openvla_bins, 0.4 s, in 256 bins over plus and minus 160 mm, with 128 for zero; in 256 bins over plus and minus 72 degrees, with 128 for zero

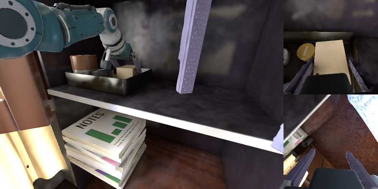R 66 2 99, -4 93 36, 32 36 -88, 80. L -52 -104 515, 22 38 90, 96 10 -28, 80. Camera 148, 0 -93 -36

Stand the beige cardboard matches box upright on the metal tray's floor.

128 128 128 128 128 128 255 128 103 98 128 128 128 255
